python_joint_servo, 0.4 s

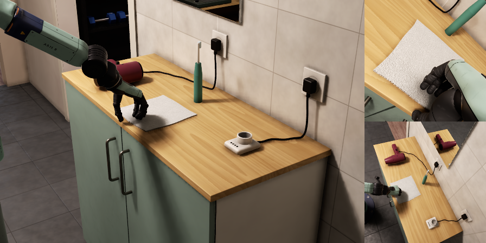R joints 32 35 51 105 -8 23 -35, 528 142 18, -2 -2 -100, 67 75 -3, 37, tips 15 20 124, 21 72 125, 4 73 125, -12 74 122, -27 76 109. Camera 1018 -1265 731, -20 87 -44, 98 21 -1
arm.servo_j([0.564, 0.603, 0.882, 1.839, -0.139, 0.403, -0.620])
arm.gripper.move(0.037)
arm.move_thumb(0.015, 0.020, 0.124)
arm.move_index(0.021, 0.072, 0.125)
arm.move_middle(0.004, 0.073, 0.125)
arm.move_ring(-0.012, 0.074, 0.122)
arm.move_little(-0.027, 0.076, 0.109)

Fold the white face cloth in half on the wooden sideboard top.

arm.servo_j([0.600, 0.597, 0.902, 1.861, -0.135, 0.400, -0.641])
arm.gripper.move(0.038)
arm.move_index(0.021, 0.073, 0.126)
